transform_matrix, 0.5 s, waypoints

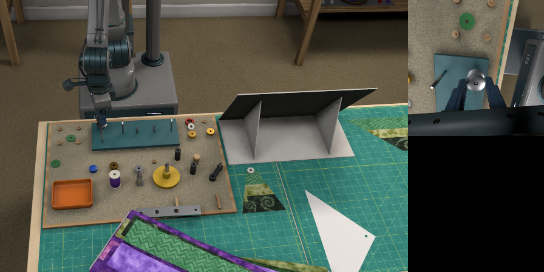R 338 -50 77, 0 0 -100, -98 -17 0, 31. Base. Camera 1443 -17 1223, -65 18 -74, 16 98 9
matrix: 0.173 -0.985 0.001 0.338 -0.985 -0.173 -0.001 -0.050 0.001 -0.001 -1.000 0.077; gripper: 0.031
base: 0.000 0.000 0.000

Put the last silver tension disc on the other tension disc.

matrix: 0.173 -0.985 0.000 0.339 -0.985 -0.173 0.000 -0.050 0.000 0.000 -1.000 0.059; gripper: 0.028
